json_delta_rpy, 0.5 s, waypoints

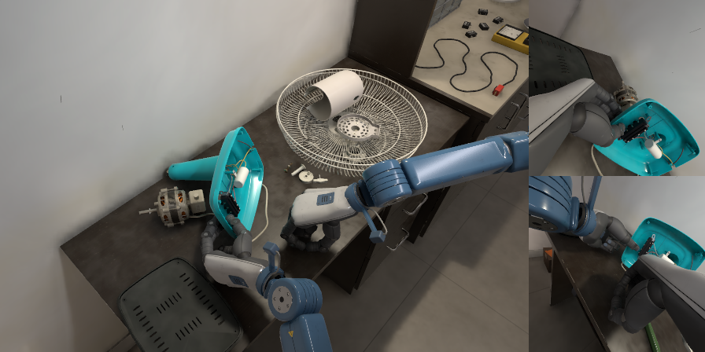R 617 -66 754, 2 13 -99, 85 53 9, 0, tips 24 55 154, 27 75 157, 9 62 101, -14 58 90, -30 56 81. L 776 45 816, 76 -63 -18, -56 -77 32, 4, tips 22 -56 174, 33 -82 177, 9 -82 176, -14 -61 80, -31 -59 72. Camera 324 402 1636, 45 -48 -75, -72 -69 2

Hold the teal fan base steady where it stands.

{"right": {"position": {"x": -0.3, "y": -0.1, "z": -5.7}, "thumb": {"thumb_x": 0.1, "thumb_y": 0.5, "thumb_z": -0.3}, "index": {"index_x": 0.2, "index_y": -1.0, "index_z": 0.3}, "middle": {"middle_x": -0.3, "middle_y": -0.1, "middle_z": 0.6}, "ring": {"ring_x": -0.2, "ring_y": -0.7, "ring_z": 0.8}, "little": {"little_x": 0.4, "little_y": 0.0, "little_z": -0.1}}, "left": {"position": {"x": -0.1, "y": -0.5, "z": 0.2}, "rotation": {"roll": -0.1, "pitch": 0.0, "yaw": 0.0}, "grip": 0.00, "thumb": {"thumb_x": 0.3, "thumb_y": -8.1, "thumb_z": -1.5}, "index": {"index_x": -0.2, "index_y": 6.3, "index_z": -1.6}, "middle": {"middle_x": -0.5, "middle_y": 6.3, "middle_z": -2.2}, "ring": {"ring_x": -0.2, "ring_y": -0.1, "ring_z": -0.1}, "little": {"little_x": 0.6, "little_y": 0.1, "little_z": 0.1}}}
